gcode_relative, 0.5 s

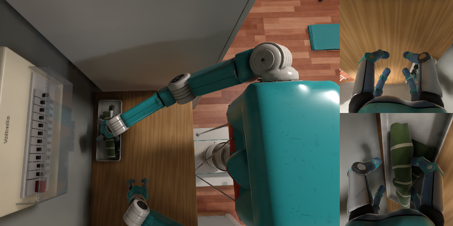R 630 -156 51, 45 -2 -89, -62 71 -33, 93, tips 0 -48 123, 48 0 123, 0 58 122, -48 0 123. L 478 99 101, 10 -29 -95, 73 67 -13, 44, tips 0 29 123, 29 0 123, 0 -29 123, -29 0 123. Base. Camera 337 -31 1111, -1 -18 -98, -100 5 0

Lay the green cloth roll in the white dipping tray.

T1 G91 G1 X-11.6 Y0.9 Z26.6 A0.0 B0.0 C0.0 S84.0
T1 M100 (middle) 0.0 -2.5 0.1
T2 G91 G1 X0.0 Y0.0 Z0.0 A0.0 B0.0 C0.0 S44.5
